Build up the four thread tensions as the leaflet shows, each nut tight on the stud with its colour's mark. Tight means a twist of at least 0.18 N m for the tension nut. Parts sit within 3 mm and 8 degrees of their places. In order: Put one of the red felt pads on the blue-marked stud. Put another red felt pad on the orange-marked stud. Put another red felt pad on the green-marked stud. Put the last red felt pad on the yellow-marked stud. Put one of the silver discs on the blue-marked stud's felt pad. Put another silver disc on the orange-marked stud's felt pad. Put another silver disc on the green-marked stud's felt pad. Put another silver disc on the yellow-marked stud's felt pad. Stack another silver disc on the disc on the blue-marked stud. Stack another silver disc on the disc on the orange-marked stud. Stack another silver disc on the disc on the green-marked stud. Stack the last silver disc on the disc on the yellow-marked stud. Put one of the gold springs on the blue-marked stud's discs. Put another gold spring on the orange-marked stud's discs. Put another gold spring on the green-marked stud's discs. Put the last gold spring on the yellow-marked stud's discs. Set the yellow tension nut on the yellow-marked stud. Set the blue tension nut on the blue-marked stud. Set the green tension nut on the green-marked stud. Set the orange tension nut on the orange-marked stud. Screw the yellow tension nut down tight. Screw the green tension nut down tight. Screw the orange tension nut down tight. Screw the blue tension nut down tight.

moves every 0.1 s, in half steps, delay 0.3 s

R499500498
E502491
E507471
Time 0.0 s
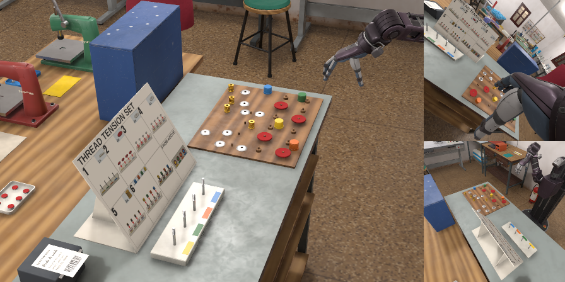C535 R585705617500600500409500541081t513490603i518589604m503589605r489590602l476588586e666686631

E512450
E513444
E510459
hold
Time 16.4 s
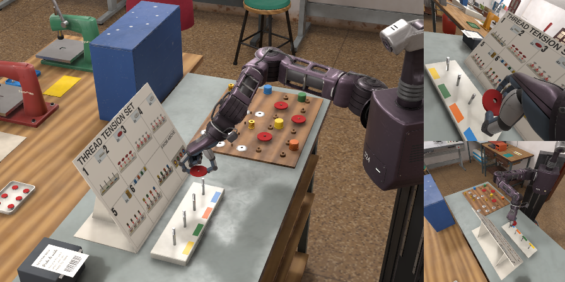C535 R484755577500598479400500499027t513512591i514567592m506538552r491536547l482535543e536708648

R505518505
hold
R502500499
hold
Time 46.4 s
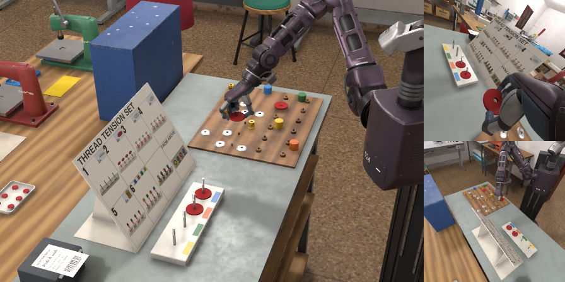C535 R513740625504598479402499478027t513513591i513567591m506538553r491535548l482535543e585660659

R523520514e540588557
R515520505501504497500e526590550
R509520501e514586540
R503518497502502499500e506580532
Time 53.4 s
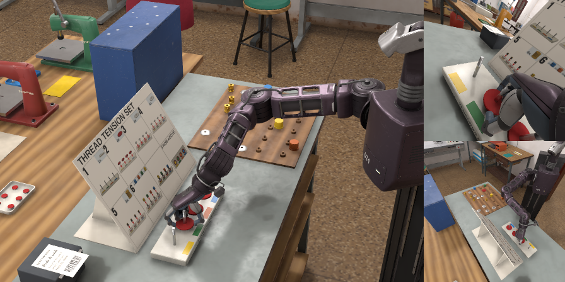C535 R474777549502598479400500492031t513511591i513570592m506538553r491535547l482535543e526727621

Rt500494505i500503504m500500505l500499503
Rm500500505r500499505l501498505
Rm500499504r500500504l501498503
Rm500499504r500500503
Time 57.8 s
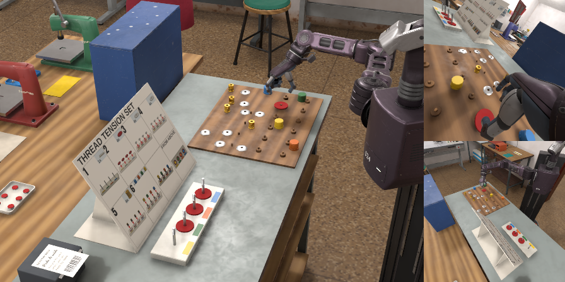C535 R553764703503598479402499482039t513504596i513574597m505537562r492534555l482533550e628720680

hold
hold
hold
hold
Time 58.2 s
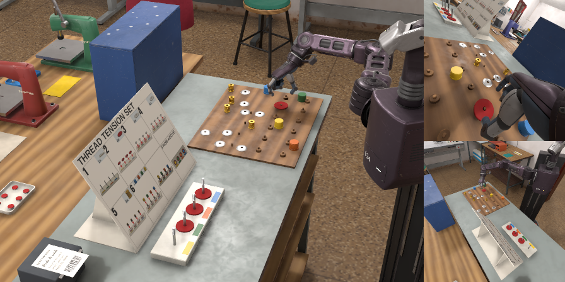C535 R555768706503598479402499482039t513504596i513574597m505537562r492534555l482533550e627720680

R495500498
hold
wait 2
R500524494
R501550491
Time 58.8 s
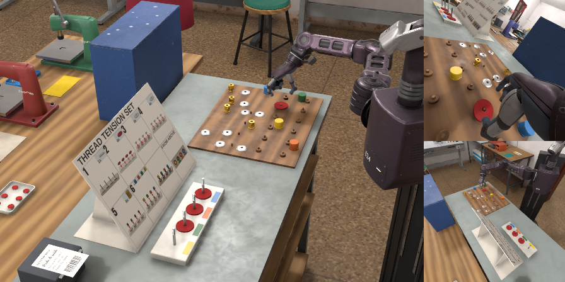C535 R554768706503598480402499482039t513504596i513574597m505537562r492534555l482533550e627720680

R501558493
R501548497
R499530498
R499514498
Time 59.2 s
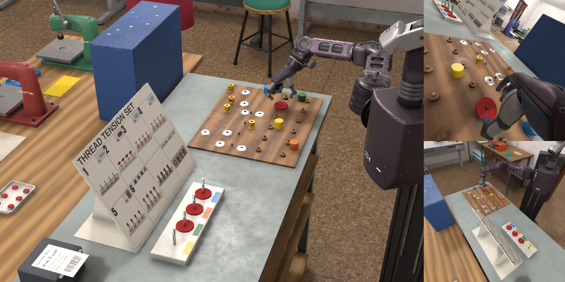C535 R554773705503598480402499482039t513504596i513574597m505537562r492534555l482533550e627722680

R499506496
hold
R499500498499498498500
R499500498t500503497i500495494
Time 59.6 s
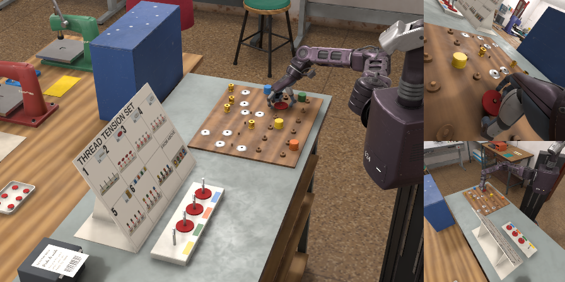C535 R555780705503598479402499482039t513504596i513574597m505537562r492534555l482533550e626725680

Rt500505495
Rt500505495i500496496
Rt500504497i500496499
Rt501505499
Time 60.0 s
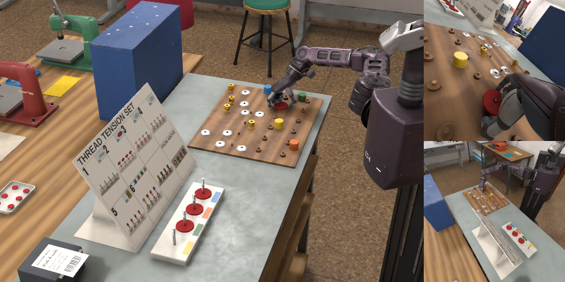C535 R555781705504598479402500481037t513505595i513572595m505537562r492534555l482533550e625725680

Rt500508499i501492498m500500499r500500499l500500499
Rt501517497i503484494m500500497r500500497l500500498
Rt502522495i504479492
Rt502519496i503482494m500500497l501500498
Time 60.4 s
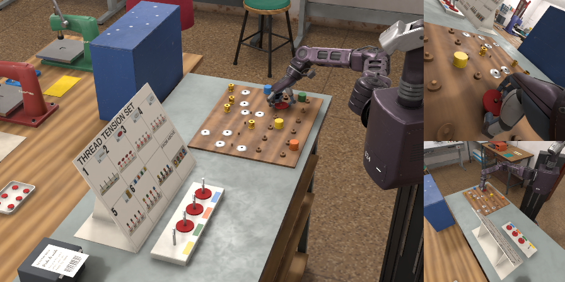C535 R555781705504598479402500481029t513510591i513568591m505537562r492534555l482533550e625725680

R499492496t502518495m500500497r500500498l501500498
R499482496t502517495i502484495r500500498
R499474498t501515496i502485496m500500497r500500498l500500498
R499468498t500513497i501486497r500500498l500500498
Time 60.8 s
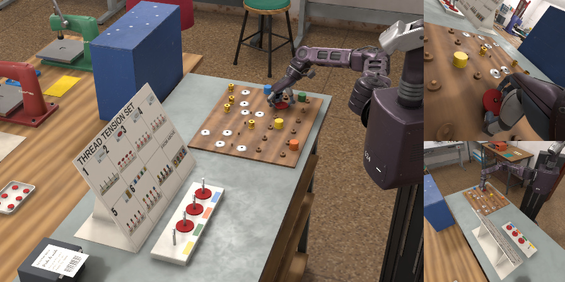C535 R555781705504598479402500481027t513512591i514566590m505537559r492534553l482533548e625725680

R499462496t500512497i501486497m500500498r500500498
R499458496t500511497i501487497m500500498r500500498l500501498
R499472498r500501498
Rm500501498
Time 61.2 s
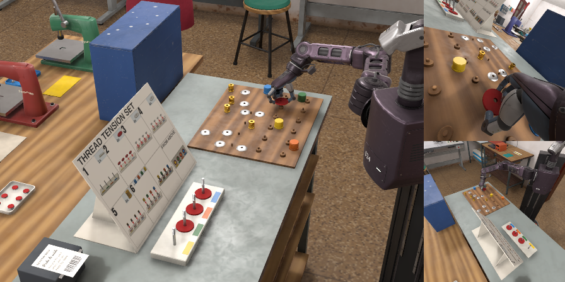C535 R555776705504598479402500481026t514513591i513567591m505537555r492534550l482533545e626723680

Rt500510497l500501499
hold
R498496494r499501499
R491480482
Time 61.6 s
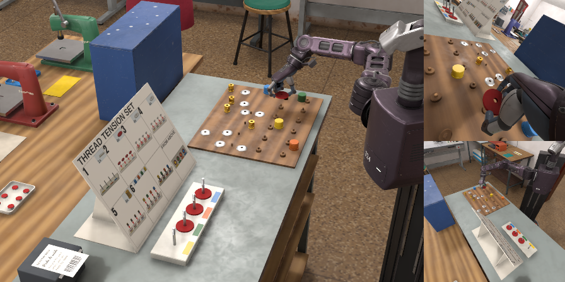C535 R555770705504598479402500481027t514513591i513567592m505538553r492534548l482534543e627721680

R483466468
R470464441500502500500
R460472417
R452482403
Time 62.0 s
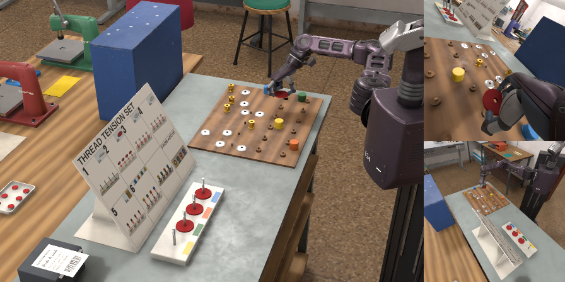C535 R553768703504598479402500481027t514513591i513567592m505538552r491535547l482535543e627720680

R448488398500502500500
R448492398
R451496399
R448498398
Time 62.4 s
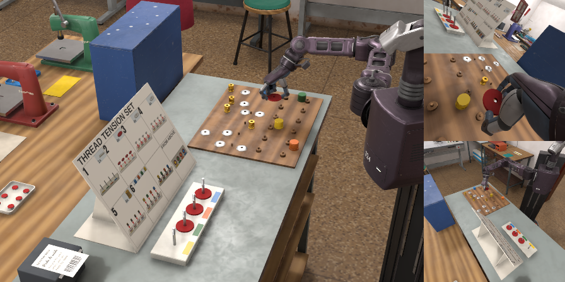C535 R545762686504598480402500482027t514513591i513567592m505538552r491535547l482535543e628716680

R448498398498502501500
R450498397
R451496399
R448496398501502502500e422508510
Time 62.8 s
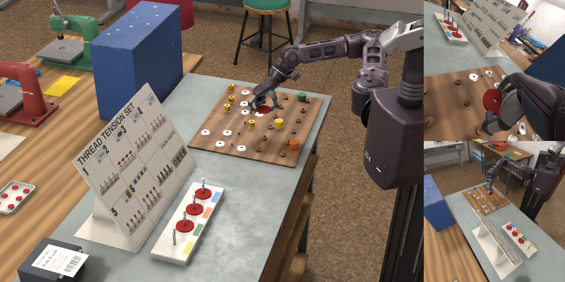C535 R533762662504598480401501483027t514513591i513567592m505538552r491535547l482535543e619709682

R449496400
R451496399498504501500
R451498399
R451498399
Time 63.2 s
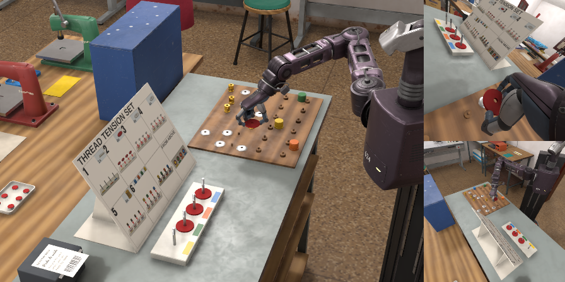C535 R523761643503598480401500484027t514513591i513567592m505538552r491535547l482535543e607709684

R451496399500502500500
R450496397
R448496398501502502500
R451498399
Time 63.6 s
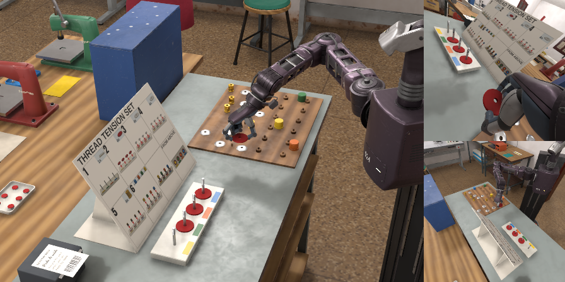C535 R512760620503598479401501486027t514513591i513567592m505538552r491535547l482535543e580714681

R452496401500502500500t498510497i502487496r500501500e403514440
R453496400500504500500e408508431
R453496398e414508425
R451498399e422510419
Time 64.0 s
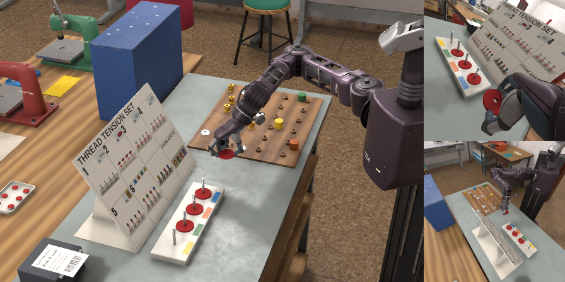C535 R502760601503598480401500487027t514513591i513567592m505538552r491535547l482535543e562718673

R451496399499502503500t500511498i502486496e428504412
R453496400
R453496400501502502500
R452494401
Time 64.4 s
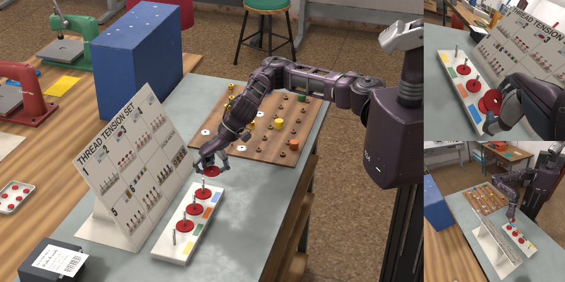C535 R491759580503598479401501489027t512513591i513567592m505538552r491536547l482535543e542720656

R452498401
R452498401498502501500t502511497i502487496
R453500400
R456506408
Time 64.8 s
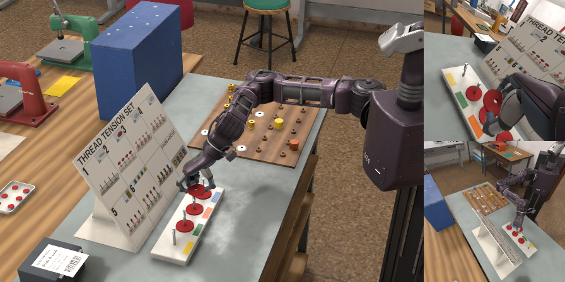C535 R480759558503598480401501490027t511512591i513567591m505538552r491536547l482535543e530720636

R462512421e492498406
R472520442501502502500
R484524465
R491518484
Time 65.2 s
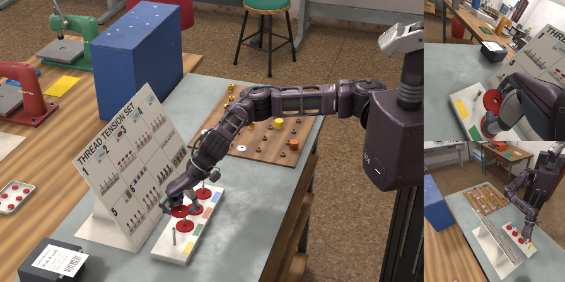C535 R470760538503598479400501491027t513513591i513567591m505538552r491536547l482535543e525721613

R498506494499500503500
hold
hold
hold
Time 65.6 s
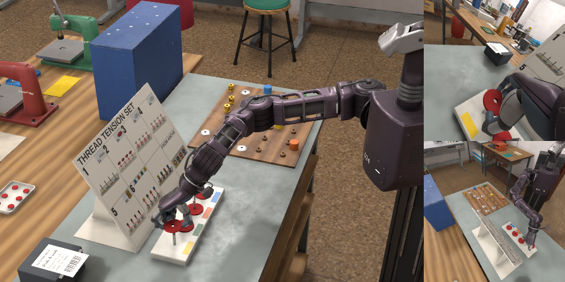C535 R467764531503598480400501491027t513513591i513567591m505538552r491536547l482535543e525722601

hold
R503498501
R505498502
hold
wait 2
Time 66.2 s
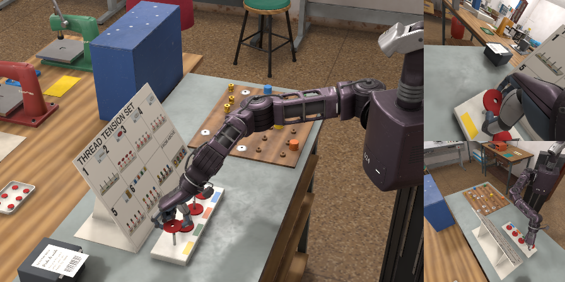C535 R467764531502598479400500491027t513513591i513567591m505538552r491536547l482535543e525722601

R503504497
R503508497
R503512497
R502512499
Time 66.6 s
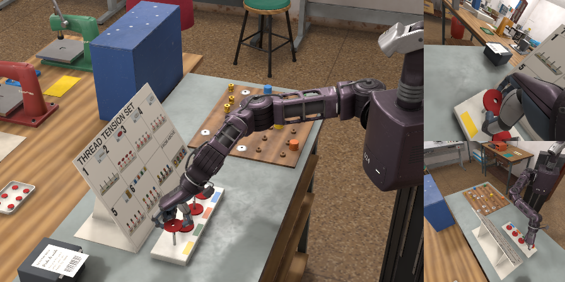C535 R467764532502598479400500492027t513513591i513567591m505538552r491536547l482535543e525722602

R502506499
R502502499
hold
hold
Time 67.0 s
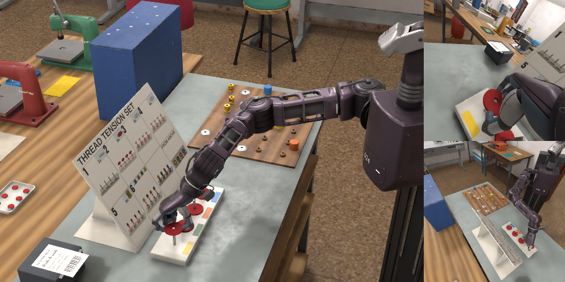C535 R467766531502598479400500491027t513513591i513567591m505538552r491536547l482535543e525723602

R504526499
R504552499
R501558497
R501546497t500508498i502490498
Rt500503500i501497500
